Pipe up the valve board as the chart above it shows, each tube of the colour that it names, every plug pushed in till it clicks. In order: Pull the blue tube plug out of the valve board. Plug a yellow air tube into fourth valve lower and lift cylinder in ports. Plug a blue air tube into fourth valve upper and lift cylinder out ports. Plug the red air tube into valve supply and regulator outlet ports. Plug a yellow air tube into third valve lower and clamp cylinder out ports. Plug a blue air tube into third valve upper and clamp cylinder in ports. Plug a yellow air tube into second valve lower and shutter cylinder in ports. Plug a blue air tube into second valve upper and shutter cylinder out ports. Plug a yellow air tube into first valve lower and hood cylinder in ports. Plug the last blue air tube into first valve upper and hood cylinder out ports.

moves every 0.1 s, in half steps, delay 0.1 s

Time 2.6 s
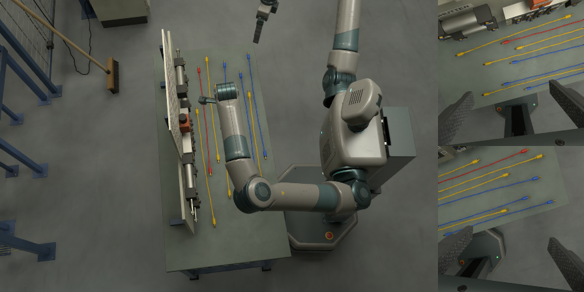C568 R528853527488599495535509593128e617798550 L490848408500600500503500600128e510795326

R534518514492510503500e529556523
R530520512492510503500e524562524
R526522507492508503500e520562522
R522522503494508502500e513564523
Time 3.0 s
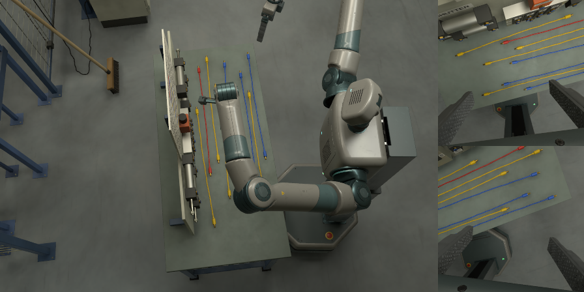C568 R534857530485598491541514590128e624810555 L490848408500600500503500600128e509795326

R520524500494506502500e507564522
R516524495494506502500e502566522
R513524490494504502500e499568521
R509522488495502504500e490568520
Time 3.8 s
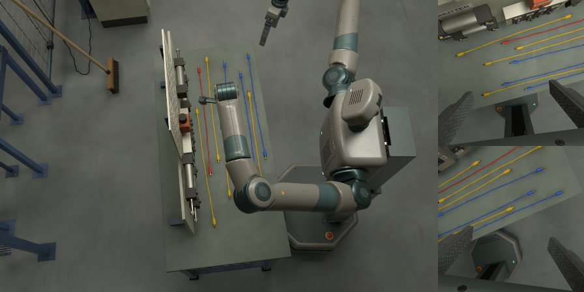C568 R536865528481597486545521587128e625829561 L490848408500600500503500600128e510795326

R490512475e463552514
R487510474500496503500e457550513
R486506473501496504500e452542510
R485502471501494504500e455540510
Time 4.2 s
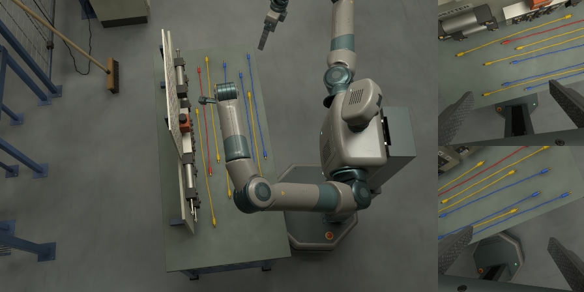C568 R534867525480597484543523587128e620838563 L490848407500600500503500600128e510795326

R484500470504494505500e453532509
R484498470504492505500e452526507
R481496469504490505500e452518504
R482494471504490505500e455512505
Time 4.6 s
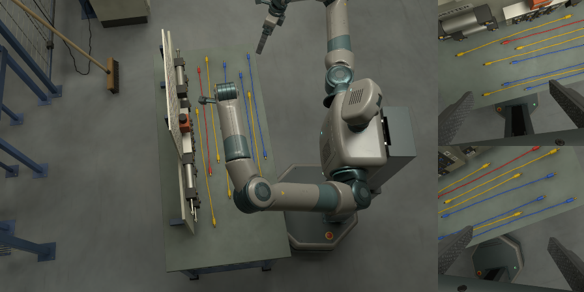C568 R531868520477596485539523589128e613844564 L490848407500600500503500600128e509795326

R482492471504488505500e457508503
R485492471504488505500
R485490471504486505500
R488490471504486505500
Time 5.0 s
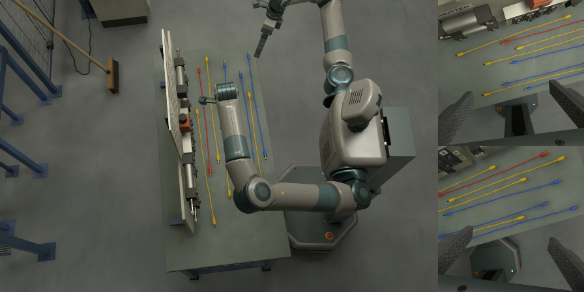C568 R528867516476596486532522592128e606846565 L490848407500600500503500600128e510795326

R488488471505486503500
R489488473505486503500e463494498
R489486476505486503500e466492496
R491486479505488503500e476482499 Le498500504
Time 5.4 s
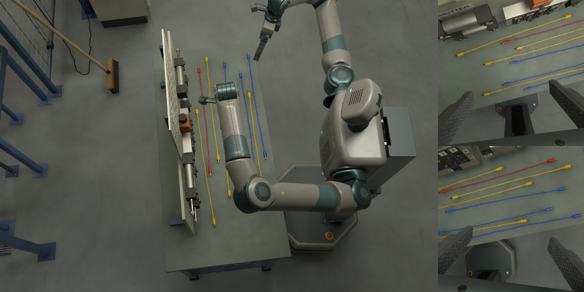C568 R525865512475596486524520595128e600846565 L490848408500600500503500600128e510795326

R492486481507488502500e476482496
R494482479508488504500e478476495
R494480479508488504500e478472495
R494478479510488503500e476470496
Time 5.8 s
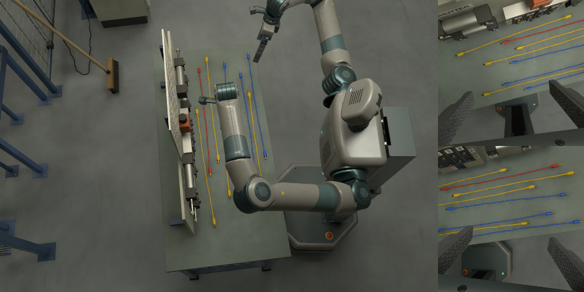C568 R524864509474596488517517597128e596843564 L490848408500600500503500600128e510795326

R495478481510488503500e479472496
R496482485510490503500e485476497
R499484488508492504500e489478496
R500484490508494504500e488476494
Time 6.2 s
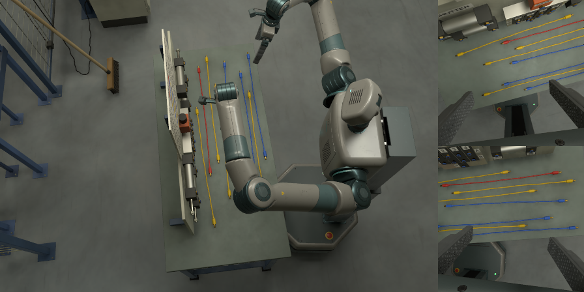C568 R523861506474596491511512599128e593839563 L490848407500600500503500600128e510795326

R501484492507494502500e489480496
R501484492507494502500e491478495
R499484493507494502500e491478495
R499484493507496502500e493476495
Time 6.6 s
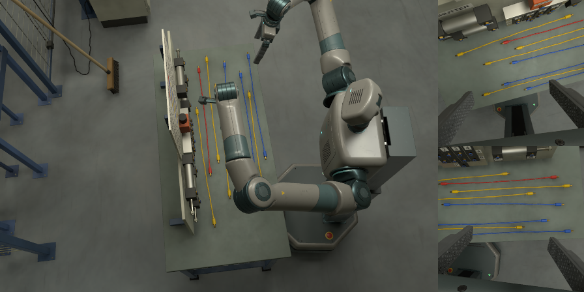C568 R522858505473596495507508599128e591835563 L490848408500600500503500600128e510795326

R501486494507496502500
R503486495507496502500
R505488496507496502500
R503488498e496484495
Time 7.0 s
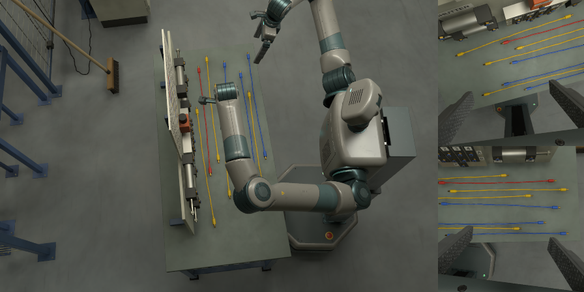C568 R522856505472596498505504600128e591832562 L490848407500600500503500600128e510794326

R503490498506498501500e500484497
R503490498e500486497
R503492498504498502500e499488496
R503492498e500490497
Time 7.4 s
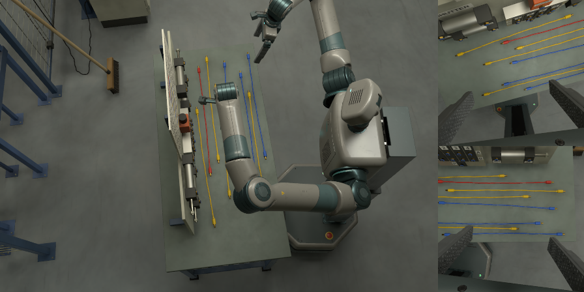C568 R522855505471596500504501600128e591829562 L490848407500600500503500600128e510795326

R503494498503498500500
R503494498
hold
hold
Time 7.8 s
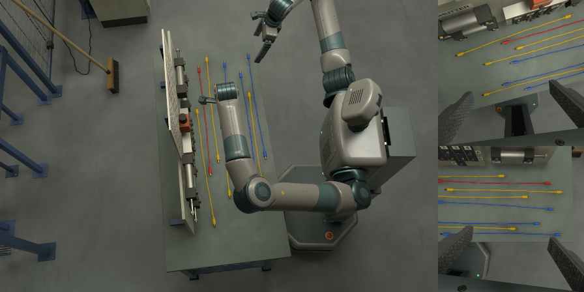C568 R522855505471596501503500600128e591828562 L490848408500600500503500600128e510794326

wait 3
R505496493
hold
R505496493
R505496496
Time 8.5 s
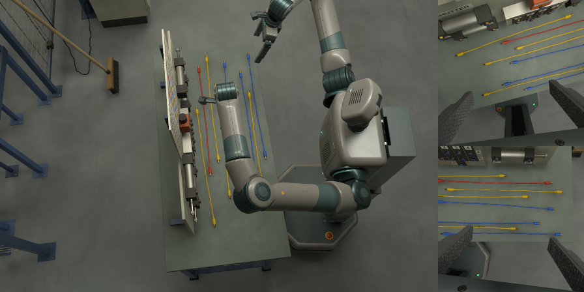C568 R522854505471596501503500600128e591828561 L490848407500600500503500600128e510794326

hold
hold
hold
L513500454501500504490
L522504411501500507480
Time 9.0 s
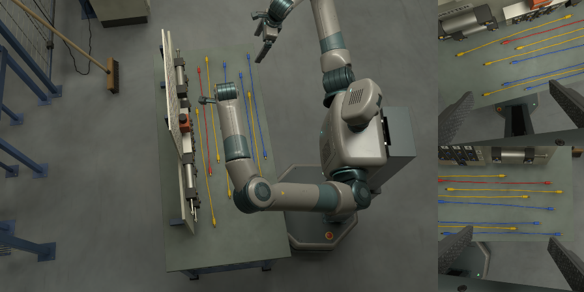C568 R523854505471596501503500600128e591828561 L490848407500600500503500600128e510794326

L529504375502500509500
L533504364502500509490e534508369
L534506362500500510500e541510371
L534506366500500510490e548514373
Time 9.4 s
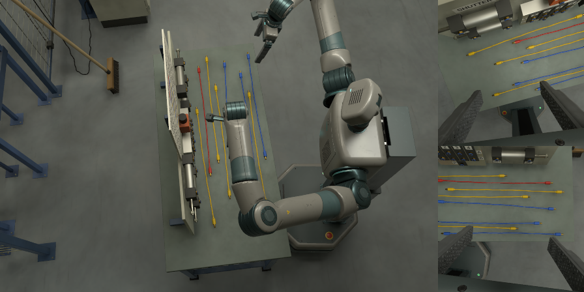C568 R523854504471596501503500600128e591828561 L494849388495600501503499600098e513795308

L533506367499500508500e552522375
L533506367499500508490e559526377
L533506364499500508500e564530381
L533506364499500508490e570536382
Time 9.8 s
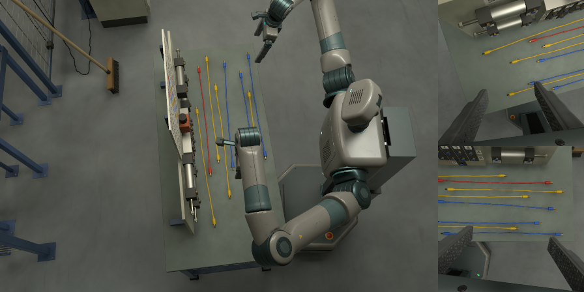C568 R523854505471596500503500600128e591828562 L500851364488599501504499600078e525799281

L533506364500500510500e575542385
L533506364500500510490e580550388
L534506366497498510500e586554389
L534506366499500508490e592560397
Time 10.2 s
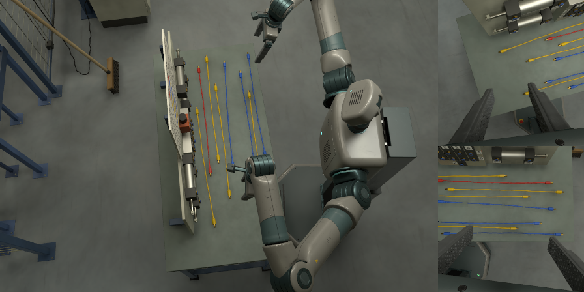C568 R523854504471596501503500600128e591828562 L505852341482598502504499600058e539807261

L534506366499500508500e598562405
L533506367499500508490e603568408
L533506367497498510500e605572417
L533506367499498511490e610576426
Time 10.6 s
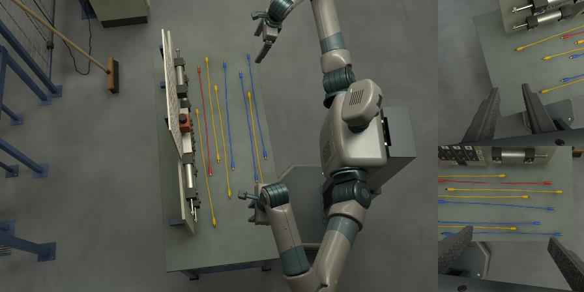C568 R523854504471596501503500600128e591828562 L510853319477597502504499600038e556818245

L533506367499500511500
L532506373499500508500
L525504409499500506500
hold
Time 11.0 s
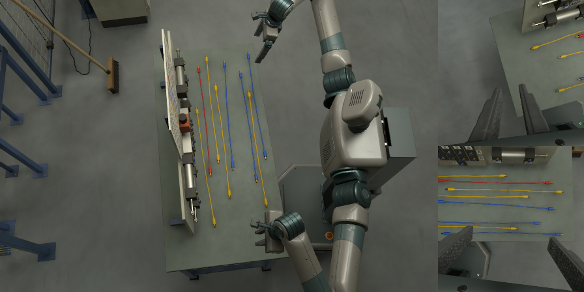C568 R523854504471596501503500600128e591828561 L515854300471596502504499600028e571829237

hold
hold
hold
hold
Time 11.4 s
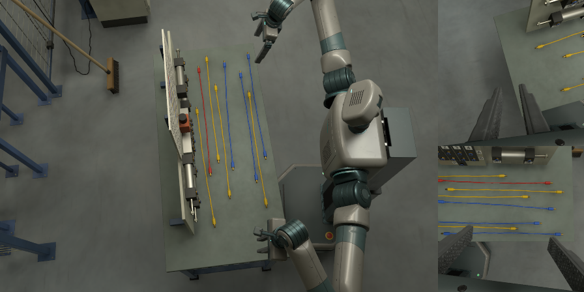C568 R522854504471596501503500600128e591828561 L515854297471596502503499600028e576833235

hold
hold
L506498498
hold
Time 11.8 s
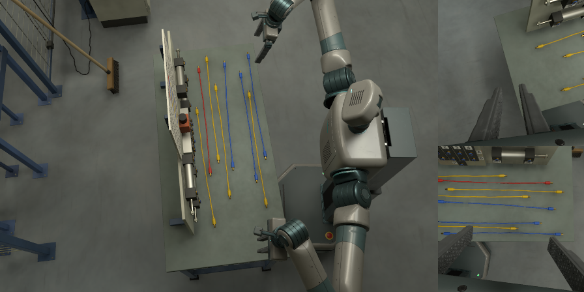C568 R523854504471596501503500600128e591828561 L516854297471596501503500600028e576833235

hold
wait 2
B504497501
L503498500 B513492504
B523485507
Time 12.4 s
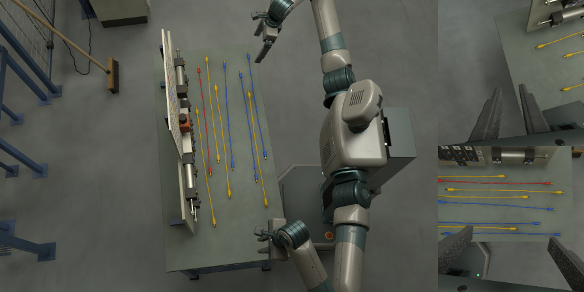C568 R521853504471596501503500600128e588828563 L515854297470596502503499600028e574833236

B532479509
B540474511
B547470513
B552467514
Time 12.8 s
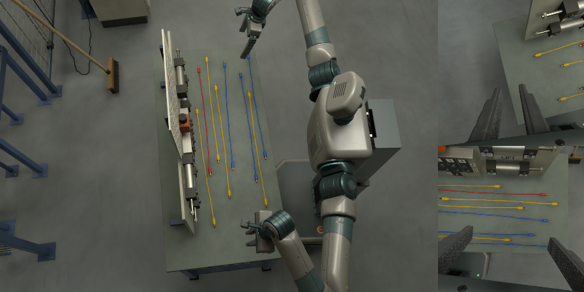C568 R504854512471596500500500600128e573828570 L504854304471596501500499600028e567833243

B555466515
B556465516
B555466516
B552467515
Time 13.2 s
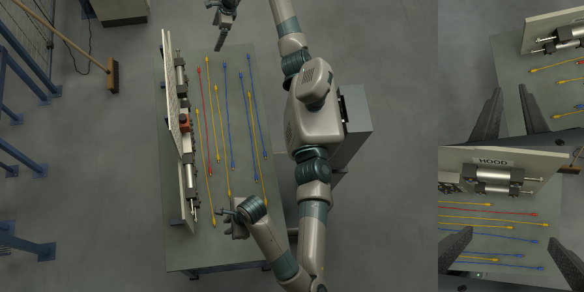C568 R475854522471596498495500600128e542828583 L484854314471596499495500600028e551833256

B547470513
B541473512
B534478510
B525484507
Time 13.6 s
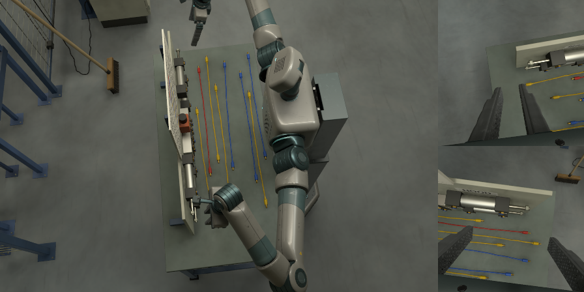C568 R450854530471596497491500600128e515828593 L468854323471596498492500600028e537833267

B516490504
hold
hold
hold
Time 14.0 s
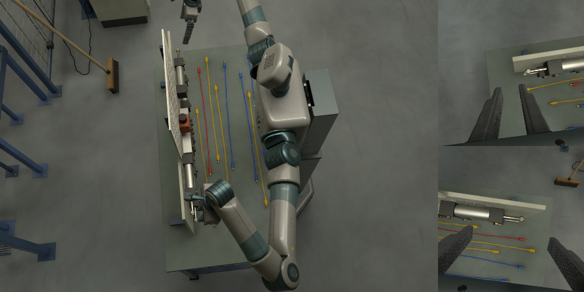C568 R444854531472596497490500600128e504828597 L463854325471596498491500600028e531833271

hold
hold
hold
hold
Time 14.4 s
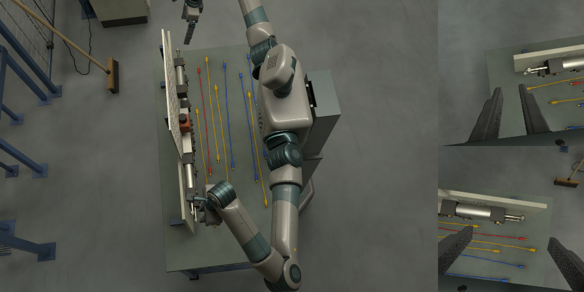C568 R444854531471596497490500600128e504828596 L464854324471596498491499600028e531833270

hold
hold
hold
hold
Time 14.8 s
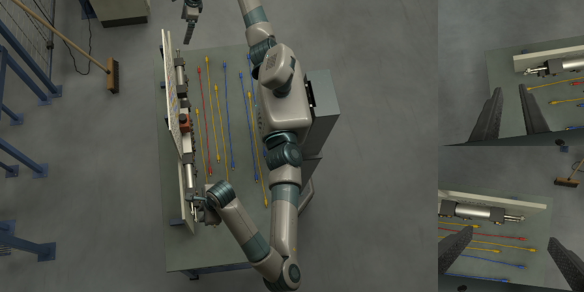C568 R444854531471596497490500600128e504828596 L464854324471596498491500600028e531833271

hold
hold
R503508500e500508500 L503508500e498508501
R504522499e500524500 L504522499e500524500
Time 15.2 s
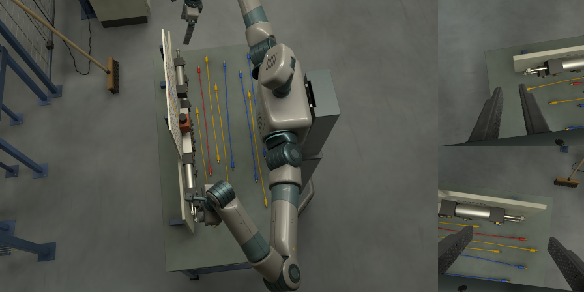C568 R444854531471596497490500600128e504828596 L464854324471596498491500600028e531833270

R503540500e499542498 L504540499e498542501
R503554500e498556501 L503554500e500556500
R501566502e501564502 L501566502e502562499
R503568500e501564502 L501568502e502562499
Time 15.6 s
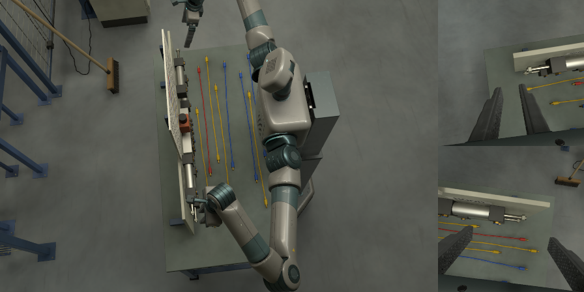C568 R444861531471596497490500600128e504834596 L464861324471596498491499600028e531838270

R503564500e500560500 L503564500e502560499
R504554499e497556500 L503554500e500556500
R503552500e497556500 L503554500e497556500
R503552500e499554498 L503552500e497554500
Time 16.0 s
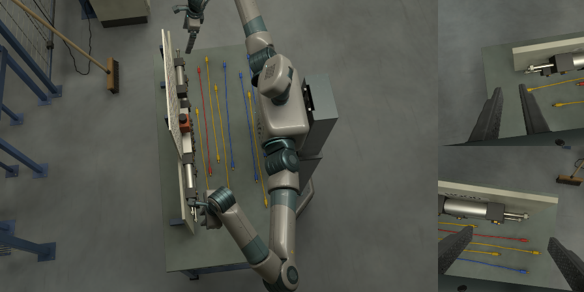C568 R444872531471596497490500600128e505844597 L464872324471596498491500600028e532849270

R503552500e500552500 L503552500e497554500
R503544500e499546498 L503542500e496548501
R503528500e498536497 L503528500e494536502
hold
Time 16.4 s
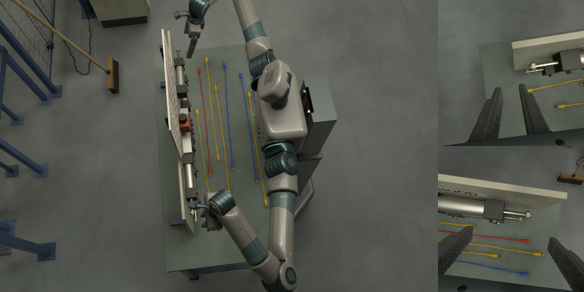C568 R444881531471596497490500600128e505855597 L464881324471596498491499600028e531859270

hold
hold
hold
L499512486502486496500
L495522471505470493500
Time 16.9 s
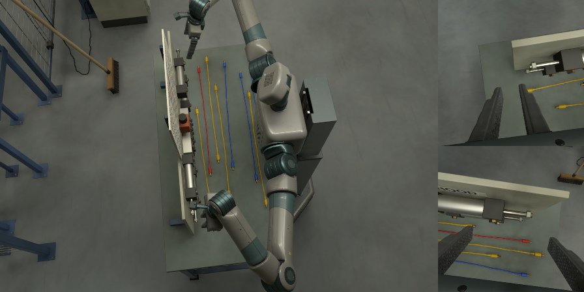C568 R444881531471596497490500600128e504856596 L464881324471596498490500600028e531860271

L491530459505460491500
R502500499 L491532456507456489500
L493532455507454489500
L493532455507454489500
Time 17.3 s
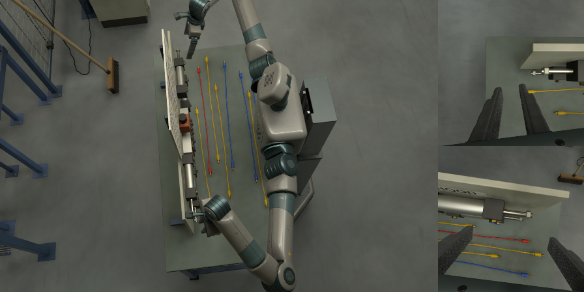C568 R444881531471596497490500600128e504856596 L462886319476597496472497596028e531862270

L493532455505454491500
L492532458505454491500
L492532458505454491500
L492532458507454489500
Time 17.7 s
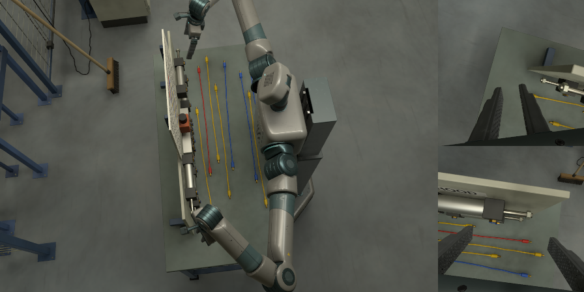C568 R444882531471596497490500600128e504856596 L461891311484598494447496585028e532864270

L492532458506456488500
L491532459506456488500
L489532460507456489500
L486534466508456491500
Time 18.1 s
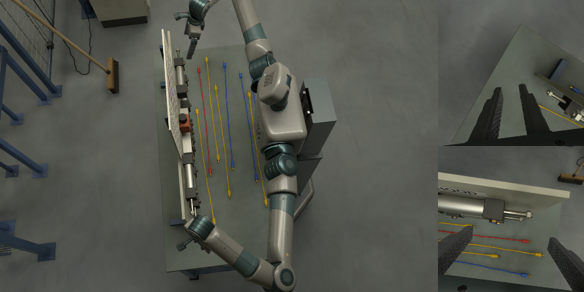C568 R444882531471596497490500600128e504856596 L459897304492600495427498568028e531866270

L476538476511456491500
L466544489514458492500e481498502
L452548504519460492500
L444552516523462494500
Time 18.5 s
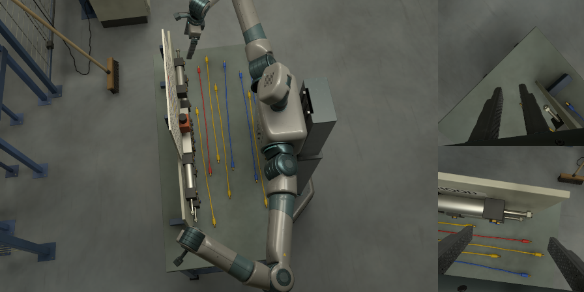C568 R444881531471596497490500600128e504856596 L455903300499600500412499547028e529867270

L436556522526462495500
L434556526528462496500
L431556526528462496500
L431556526528462496500
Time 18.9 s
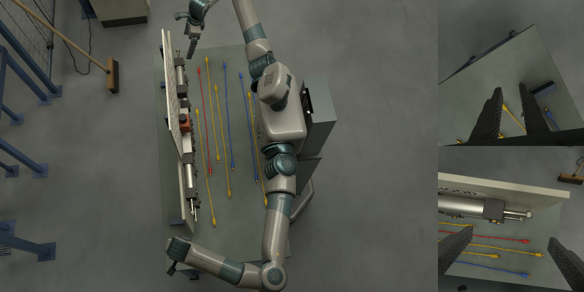C568 R444882531471596497490500600128e504856596 L445913303501599515404498526028e523867271

L431556526528464496500
L433556528528464496500
L438556534530468496500e459512509
L444556542532472495500
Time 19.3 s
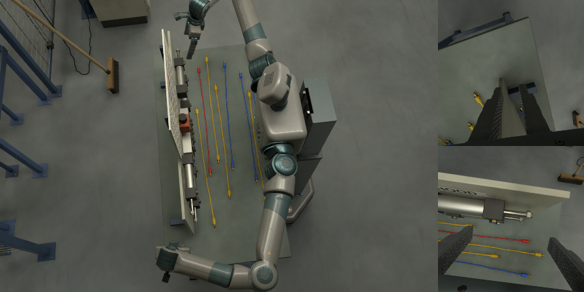C568 R444882531471596497490500600128e505856596 L433922307500595530400498505028e516869272

L458558556536484494500
L473558569539492492500
L483560582542500492500
L488558586545504493500
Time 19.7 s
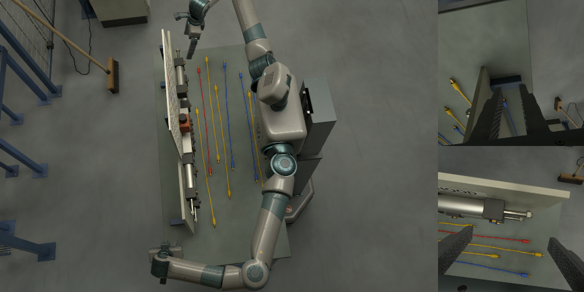C568 R444882531471596497490500600128e505856597 L425932315500587549400503493028e510873274

L491558589545508493500
L494556583543508494500
L496540559532506495500e464532516
L499520531
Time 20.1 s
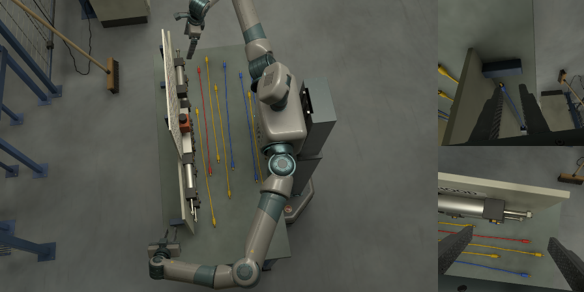C568 R444882531471596497490500600128e505856597 L423942330506572569400510499028e503880276

hold
hold
hold
hold
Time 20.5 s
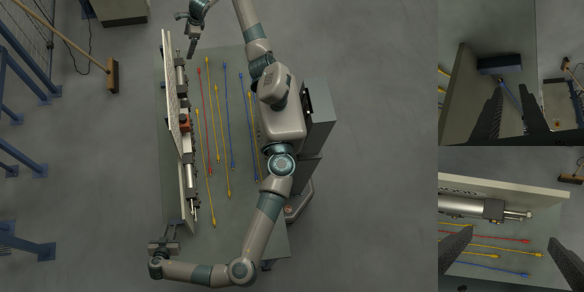C568 R444882531471596497490500600128e505856597 L423945334507566574401511501028e501882277

hold
hold
L501498502
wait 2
L507506525502504499500
L513514549506508498500
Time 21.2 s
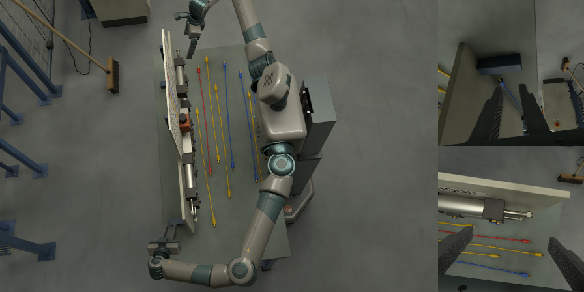C568 R444882531471596497490500600128e505856597 L422945334507567574401511501028e501882277

L518520568508512497500
L519522572509514495500
L521522575509514495500
L523524574509514495500
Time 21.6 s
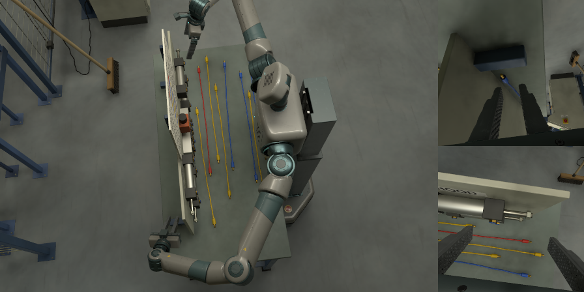C568 R444882531471596497490500600128e505856597 L425949344514563576401513508028e498884278

L521522572509514495500
L521524572509514495500e463518521
L520522574509514495500
L520522574509514495503
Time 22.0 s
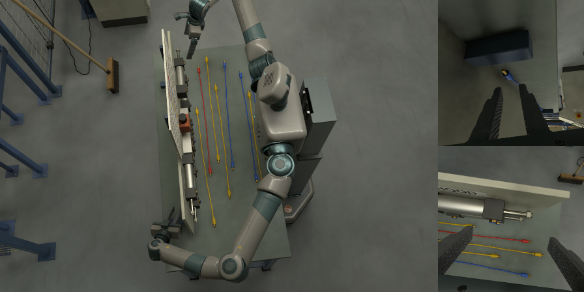C568 R444882531471596497490500600128e505856597 L428953356522559578402515516028e493888281

L521522572509514495500
L520522568509512498500
L516524556509510498500
L514526540
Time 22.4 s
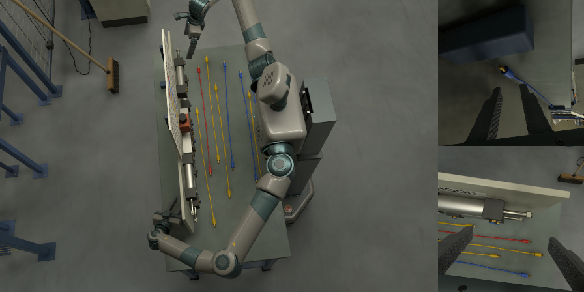C568 R444882531471596497490500600128e505856597 L431958369530554579405516525031e486893286

L507526522503504498500
L506526511
L502526503
L503524500
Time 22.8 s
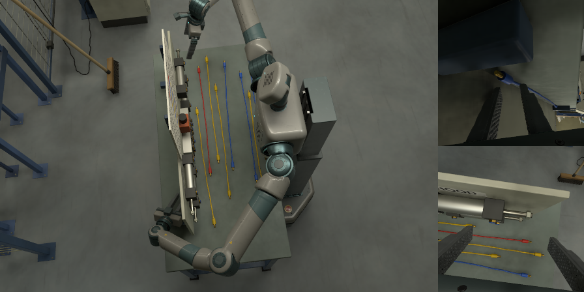C568 R444882531471596497490500600128e505856597 L432962372532552579405517527031e484895287

L503518500
L502508499
hold
L502498499498500501469
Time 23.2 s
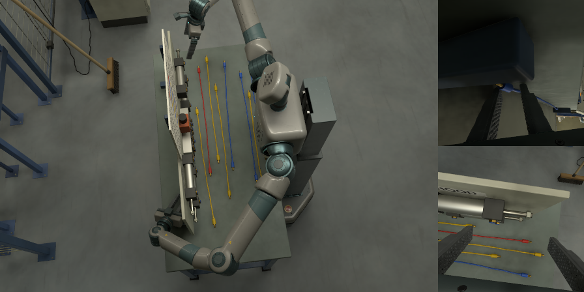C568 R444882531471596497490500600128e505856597 L432965372532552579405517527031e483897288

hold
hold
hold
hold
